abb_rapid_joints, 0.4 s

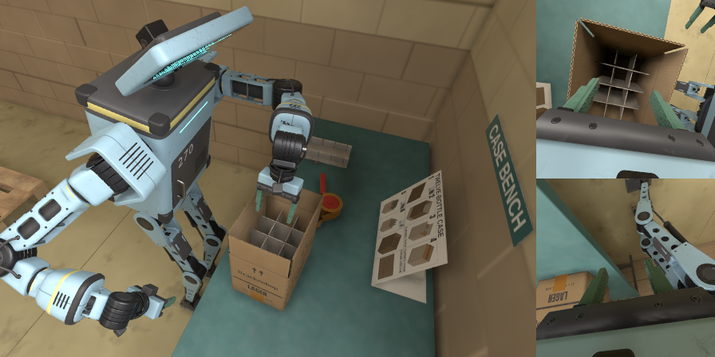R joints -48 44 32 124 88 -74 90, 140 -376 107, 5 58 -82, -100 9 0, 60. L joints 105 -4 -82 75 97 -84 -16, 420 -150 384, -3 -26 -96, -99 11 0, 85. Torso joints 505. Base. Camera 550 -669 1070, -20 67 -72, 95 32 4
T_ROB_R: MoveAbsJ [-47.9,43.8,31.9,123.9,87.6,-73.6,89.8], vmax, fine, tool0;
T_ROB_R: g_MoveTo 59.9;
T_ROB_L: MoveAbsJ [105.2,-4.1,-82.2,75.2,97.1,-83.6,-16.5], vmax, fine, tool0;
T_ROB_L: g_MoveTo 84.6;
Set_torso [505.2];
Set_base [0.0,0.0,0.0];

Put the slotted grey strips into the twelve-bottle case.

T_ROB_R: MoveAbsJ [-47.9,43.8,31.8,123.8,87.5,-73.6,89.7], vmax, fine, tool0;
T_ROB_L: MoveAbsJ [108.2,9.8,-77.8,93.2,101.6,-87.9,-10.9], vmax, fine, tool0;
Set_base [0.0,-0.1,0.0];
